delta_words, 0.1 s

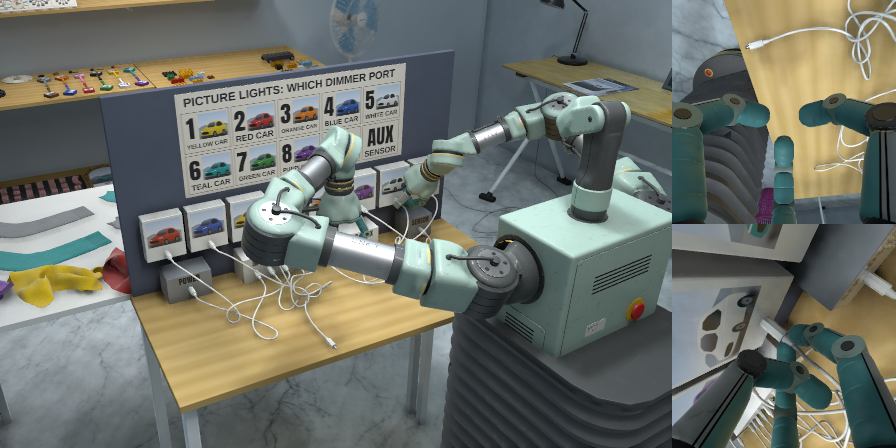R 178 796 1630, -40 78 48, 27 61 -75, 18, tips 0 28 100, 11 7 147, -7 7 147. L 7 726 1231, 0 100 -1, -72 0 69, 28, tips 0 22 132, 19 -11 132, -18 -11 132. Base. Camera 924, 0 47 88, 100 0 0

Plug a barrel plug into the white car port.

R right 2 near 2 tipaway 0 close 4t500500501i490501496m513499492 L right 1 near 1 tipaway 0 open 1t500500500i500500500m500500500 B500500500
